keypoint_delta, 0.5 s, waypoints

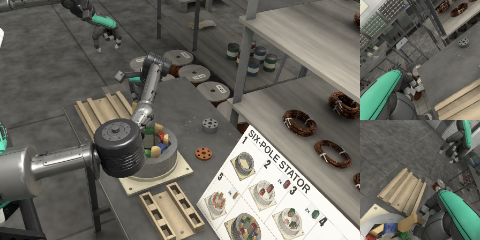R -100 738 1013, 0 100 0, -47 0 88, 4, tips 15 33 124, 16 58 125, 7 45 63, -10 43 56, -22 41 51. L -224 675 1256, 0 100 1, -88 0 -48, 33, tips 15 -14 124, 15 -79 126, 7 -44 74, -10 -40 66, -22 -40 59. Camera 1742, 3 62 79, 100 -4 0

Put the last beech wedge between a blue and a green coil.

R499536501499500507504499500t501515495i503485494m500500500r500499500l500500500 L500500500495501499503501503t500501500i500500500m500500499r500500500l500500500
